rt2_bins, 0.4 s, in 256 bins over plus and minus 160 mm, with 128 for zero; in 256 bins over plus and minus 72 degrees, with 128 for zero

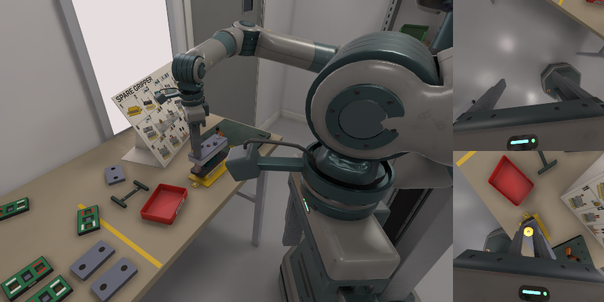R 645 -67 137, 0 0 -100, 27 -96 0, 23. L 462 429 276, 0 0 -100, 0 -100 0, 128. Base. Camera 563 588 604, -2 -81 -59, -100 3 -1

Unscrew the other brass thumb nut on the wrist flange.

0 128 128 128 128 128 211 255 128 128 128 128 128 128 0 128 128 128
